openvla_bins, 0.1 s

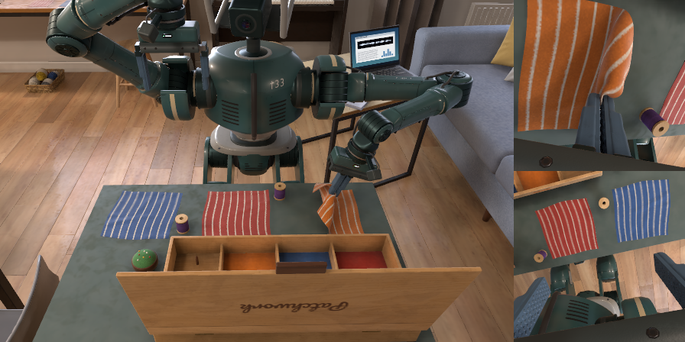R -167 -183 804, 0 79 62, -100 1 -1, 110. L 205 53 1018, -33 74 58, -94 -25 -22, 2. Base. Camera 746, 0 -79 -62

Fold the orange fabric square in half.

128 128 128 128 128 128 255 128 128 128 128 128 128 2 128 128 128
